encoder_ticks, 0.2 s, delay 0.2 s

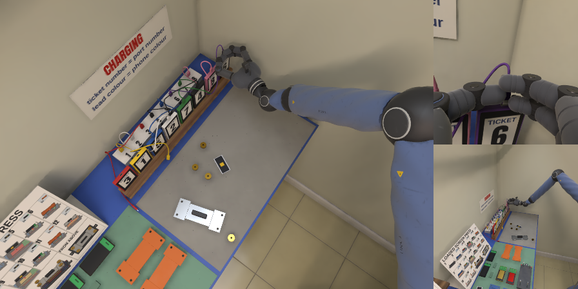R joints 10 119 -90 87 33 -43 -134, 261 -1284 1011, 42 -90 -9, -90 -43 10, 0, tips 0 -11 157, 15 1 157, -15 14 163. Torso joints 596. Base. Camera 427 -610 1880, -8 -35 -94, -98 19 1
2167,3403,1023,3043,2426,1554,526,0,0,-11,157,15,1,157,-15,14,163,596,0,0,2048

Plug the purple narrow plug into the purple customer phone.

2156,3479,1009,3097,2383,1684,567,0,0,-6,154,15,0,156,-15,3,156,595,0,0,2048
